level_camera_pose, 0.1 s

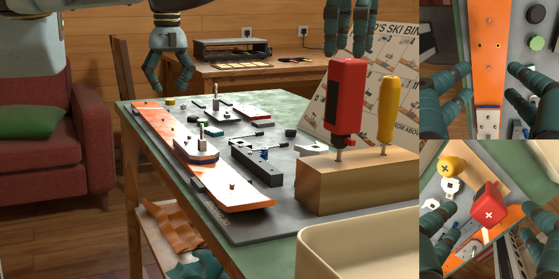R 198 65 654, 0 100 0, -42 0 -91, 73, tips 19 -44 131, 19 45 131, -19 46 131, -19 -45 131. L -95 197 1044, 0 100 0, 94 0 34, 40, tips 19 28 131, 19 -28 131, -19 -28 131, -19 28 131. Base. Camera 1140, 0 30 95, 100 0 0
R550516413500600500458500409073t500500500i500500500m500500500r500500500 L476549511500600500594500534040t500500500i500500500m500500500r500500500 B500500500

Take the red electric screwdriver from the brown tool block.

R550518413500600500458500409051t500512500i500488500m500489500r500512500 Lt500499500
